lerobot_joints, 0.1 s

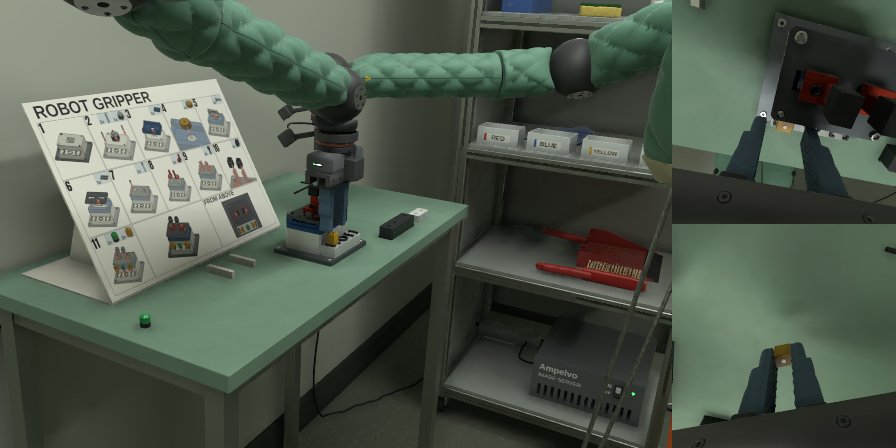R joints 65 14 -80 78 -115 88 9, 832 89 867, 0 0 -100, 80 -60 0, 15. L joints 81 54 -109 121 71 -70 94, 609 237 868, 0 0 -100, 40 -92 0, 34. Torso joints 775. Base. Camera -242 906 1224, 74 -59 -32, -61 -79 4
{"right_j1.pos": 65.4, "right_j2.pos": 14.2, "right_j3.pos": -79.6, "right_j4.pos": 78.4, "right_j5.pos": -114.8, "right_j6.pos": 88.5, "right_j7.pos": 9.4, "right_grip.pos": 13, "left_j1.pos": 81.5, "left_j2.pos": 54.4, "left_j3.pos": -109.3, "left_j4.pos": 120.7, "left_j5.pos": 70.8, "left_j6.pos": -70.4, "left_j7.pos": 93.9, "left_grip.pos": 31, "t1.pos": 775.3, "forward.pos": 0.0, "left.pos": 0.0, "turn_left.pos": 0.0}

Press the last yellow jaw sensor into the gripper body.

{"right_j1.pos": 65.1, "right_j2.pos": 15.4, "right_j3.pos": -78.9, "right_j4.pos": 86.5, "right_j5.pos": -114.8, "right_j6.pos": 92.0, "right_j7.pos": 20.3, "right_grip.pos": 0, "left_j1.pos": 83.2, "left_j2.pos": 57.1, "left_j3.pos": -109.1, "left_j4.pos": 122.2, "left_j5.pos": 72.3, "left_j6.pos": -71.2, "left_j7.pos": 92.1, "left_grip.pos": 31, "t1.pos": 774.6, "forward.pos": 0.0, "left.pos": 0.0, "turn_left.pos": 0.0}
